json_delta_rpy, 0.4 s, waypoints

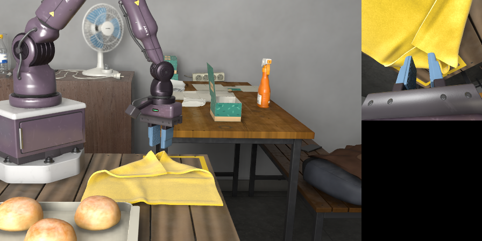R 264 192 93, 0 0 -100, -98 -20 0, 24. Camera 1025 -605 417, -64 73 -24, 75 66 3

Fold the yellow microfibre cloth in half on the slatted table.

{"arm": {"position": {"x": -2.1, "y": -7.8, "z": -69.0}, "rotation": {"roll": -0.1, "pitch": 0.1, "yaw": 4.4}}}
